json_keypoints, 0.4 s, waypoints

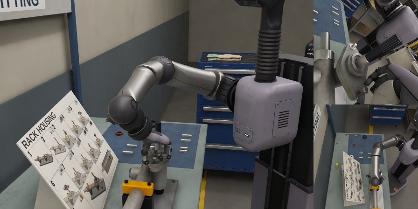R 439 29 136, 0 0 -100, -100 -6 0, 11, tips 15 23 90, 14 56 91, 5 37 62, -9 34 55. Base. Camera 782 759 572, -41 -86 -31, -90 43 -1
{"arm": {"points": [439.1, 29.0, 256.3, 454.2, 30.2, 136.3, 423.4, 28.3, 136.4], "thumb": [14.5, 22.9, 90.1], "index": [14.4, 56.0, 91.4], "middle": [5.3, 36.8, 62.2], "ring": [-8.8, 34.1, 55.4]}, "base": [0.0, 0.0, 0.000]}

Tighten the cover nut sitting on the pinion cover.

{"arm": {"points": [439.0, 28.7, 256.7, 451.1, 29.6, 136.7, 426.7, 28.1, 136.7], "thumb": [14.6, 25.7, 90.2], "index": [15.6, 49.9, 91.4], "middle": [5.3, 36.9, 61.7], "ring": [-8.8, 34.1, 55.5]}, "base": [0.0, 0.1, 0.001]}
